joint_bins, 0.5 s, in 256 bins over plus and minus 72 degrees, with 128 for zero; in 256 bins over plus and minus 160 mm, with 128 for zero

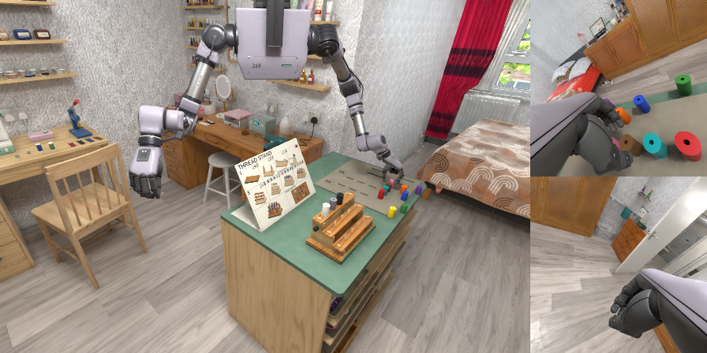R joints 11 25 104 18 -78 14, 530 -409 1057, 0 0 -100, 99 -14 0, 3, tips 15 37 125, 21 56 125, 5 55 125, -12 57 122, -30 57 109. L joints -43 38 79 -18 -35 112, 134 620 813, 0 0 -100, -34 -94 0, 39, tips 15 -20 125, 23 -74 126, 5 -74 126, -11 -40 66, -27 -38 59. Torso joints 783. Base. Camera 1251 -177 1510, -86 11 -49, 12 99 2

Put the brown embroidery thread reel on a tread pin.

128 128 128 128 128 128 11 128 128 128 128 128 128 128 128 128 128 128 128 128 128 128 135 123 118 124 133 126 103 128 128 128 128 128 128 128 128 128 128 128 128 128 128 128 128 128 128 128
